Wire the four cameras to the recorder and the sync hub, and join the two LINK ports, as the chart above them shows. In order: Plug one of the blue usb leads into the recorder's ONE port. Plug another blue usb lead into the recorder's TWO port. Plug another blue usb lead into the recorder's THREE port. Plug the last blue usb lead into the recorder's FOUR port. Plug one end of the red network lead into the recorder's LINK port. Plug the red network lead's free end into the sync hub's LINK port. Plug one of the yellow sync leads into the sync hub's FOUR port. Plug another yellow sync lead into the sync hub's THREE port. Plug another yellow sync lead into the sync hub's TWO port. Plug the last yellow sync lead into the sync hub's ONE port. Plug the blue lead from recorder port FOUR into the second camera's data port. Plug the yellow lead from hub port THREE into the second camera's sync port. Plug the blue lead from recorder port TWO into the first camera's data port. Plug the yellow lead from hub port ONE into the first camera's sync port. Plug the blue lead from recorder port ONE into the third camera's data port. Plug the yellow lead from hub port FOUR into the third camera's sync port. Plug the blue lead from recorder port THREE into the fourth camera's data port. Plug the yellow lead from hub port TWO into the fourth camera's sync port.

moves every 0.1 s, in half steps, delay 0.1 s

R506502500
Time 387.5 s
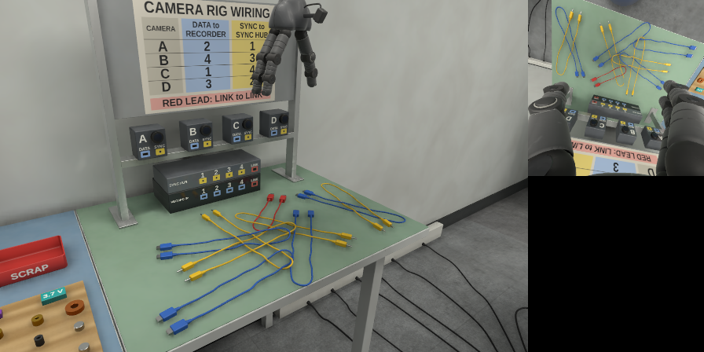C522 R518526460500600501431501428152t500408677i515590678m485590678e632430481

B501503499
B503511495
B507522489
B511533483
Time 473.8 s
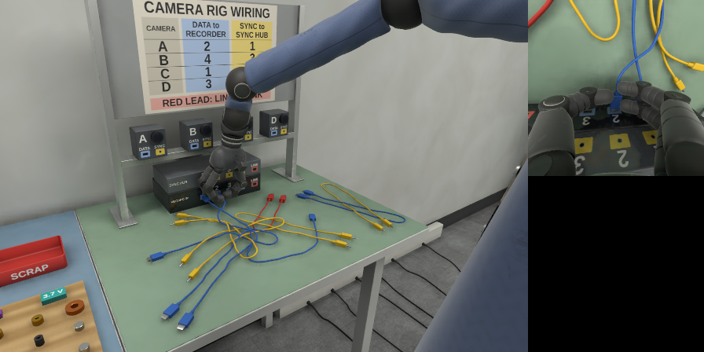C522 R472618492481598502418485445007t500485659i515511659m485517659e581480461

R493496510
R492496512
R492496514
hold
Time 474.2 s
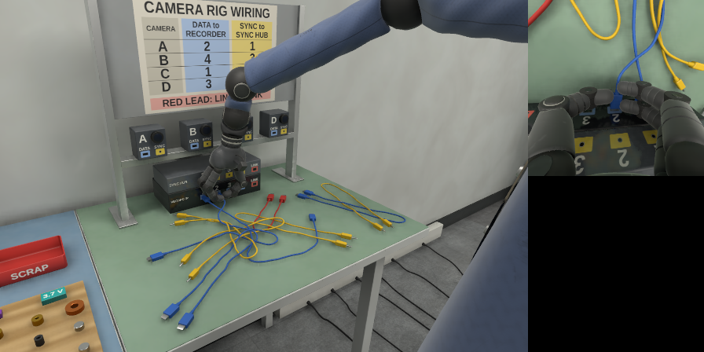C522 R472618492481598502418485445007t500485659i515511659m485517658e581481461

hold
R494496508
R497496503
R498496499
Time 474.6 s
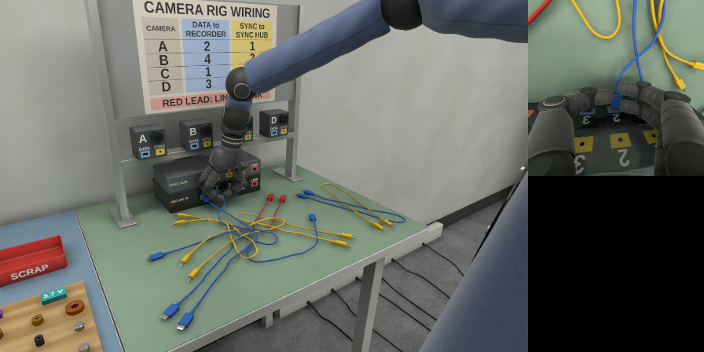C522 R472618492481598502418485445007t500485659i515511659m485517658e581481461

R500496496
R502496492
R504496491
R506498487
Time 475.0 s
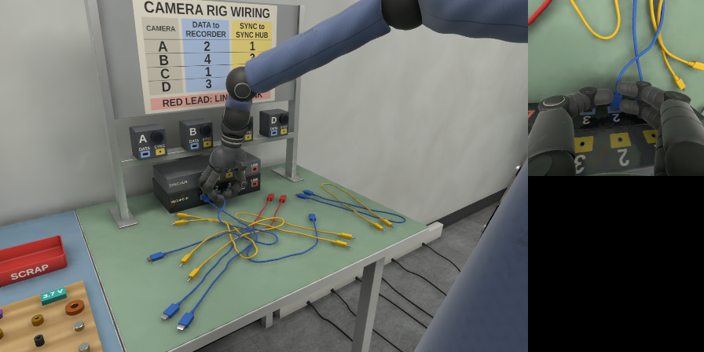C522 R472617492481598502418485445007t500485659i515511659m485517659e582480462

R507498485t500516490i500487494m500488495
R508496482
R512496479
R511494481
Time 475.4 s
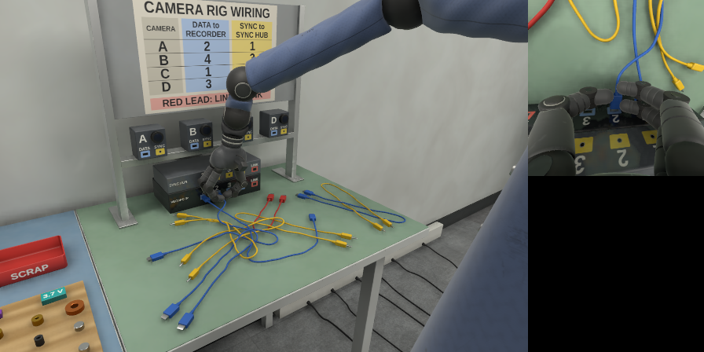C522 R473618490481598502418485445005t500486658i515510660m485517660e583479462

R508494488
R505498489t500513493i500488493m500489495e500502500
R503498488t500511494i500490494m500491495e498500499
R502496490t500509495i500491495m500492496e500502500
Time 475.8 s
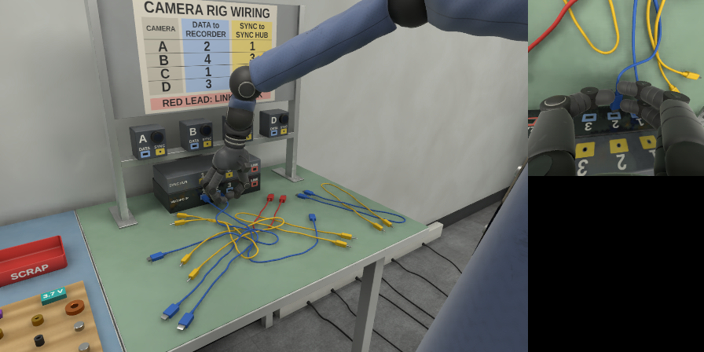C522 R475617487481598502418485445005t500487658i515511661m485518660e585478462

Re500504500
R501496498t500510494i500490494m500491495
hold
hold
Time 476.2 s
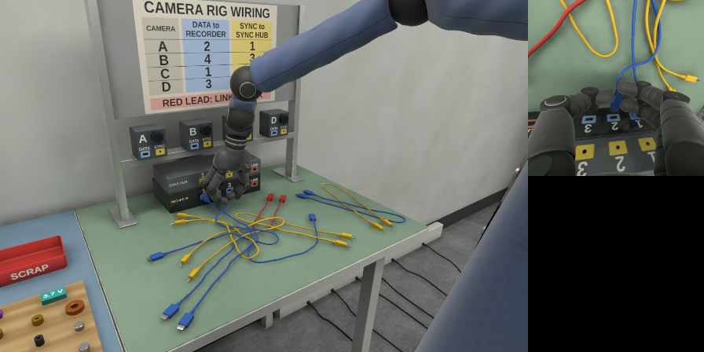C522 R476617487481598502418486445005t500487658i515511661m485518660e585478462

Rt500511493i500489493m500490495
hold
Rt500512493i500488493m500489495
hold
Rt500513492i500487492m500488494
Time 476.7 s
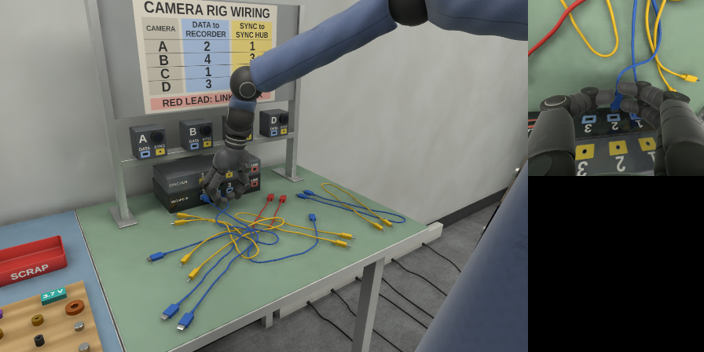C522 R476617487481598502418486445005t500487658i515511661m485518660e585478462

hold
Rt500514491i500486492m500487493
hold
hold
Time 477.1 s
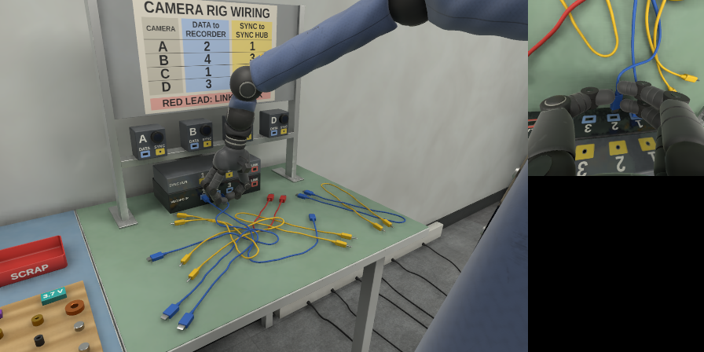C522 R476617487481598502418486445005t500487658i515511661m485518661e585478462

Rt500515490i500485491
hold
hold
hold
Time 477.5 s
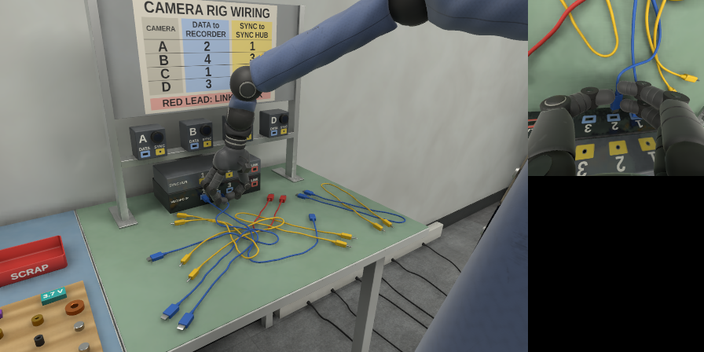C522 R476617487481598502418486445005t500487658i515511661m485518661e585478462

hold
hold
hold
hold
R514496498501508498500
